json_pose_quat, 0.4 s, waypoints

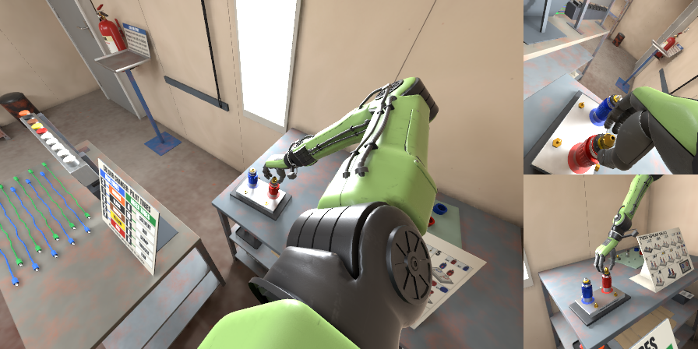R 377 -503 989, 1 -3 -100, 100 4 0, 32, tips 15 23 124, 24 70 125, 6 70 125, -10 40 66. Base. Head -52 50. Camera 98 -61 1633, 39 -51 -77, -79 -61 0
{"arm": {"position": [0.377, -0.503, 0.989], "rotation": [0.012, 0.691, 0.723, -0.009], "gripper": 0.032, "thumb": [0.015, 0.023, 0.124], "index": [0.024, 0.070, 0.125], "middle": [0.006, 0.070, 0.125], "ring": [-0.010, 0.040, 0.066]}, "base": [0.000, 0.000, 0.000], "head": [-0.909, 0.873]}

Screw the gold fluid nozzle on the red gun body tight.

{"arm": {"position": [0.377, -0.502, 0.990], "rotation": [0.062, 0.584, 0.809, -0.032], "ring": [-0.010, 0.040, 0.065]}}
